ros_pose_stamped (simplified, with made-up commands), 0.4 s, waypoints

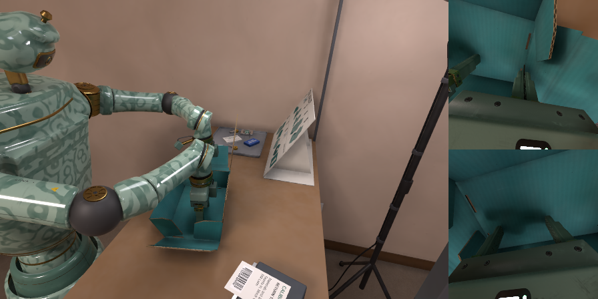R 565 28 20, 3 0 -100, -3 100 -1, 88. L 555 187 60, 12 0 -99, -2 100 0, 2. Base. Camera 694 -552 565, -10 88 -47, 99 11 0
right_pose: {position: {x: 0.5649, y: 0.0284, z: 0.0197}, orientation: {x: -0.014, y: 1.000, z: -0.002, w: 0.013}}
right_gripper: {position: 0.0876}
left_pose: {position: {x: 0.5554, y: 0.1869, z: 0.0604}, orientation: {x: -0.008, y: 0.998, z: -0.001, w: 0.059}}
left_gripper: {position: 0.0020}
base: {forward: 0.0000, left: 0.0000, turn_left: 0.000}

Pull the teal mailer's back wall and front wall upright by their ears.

right_pose: {position: {x: 0.5505, y: 0.0058, z: 0.0868}, orientation: {x: -0.010, y: 0.995, z: -0.001, w: 0.099}}
right_gripper: {position: 0.0576}
left_pose: {position: {x: 0.5530, y: 0.1876, z: 0.0505}, orientation: {x: -0.008, y: 0.997, z: 0.001, w: 0.079}}
left_gripper: {position: 0.0000}
base: {forward: 0.0000, left: -0.0001, turn_left: 0.000}
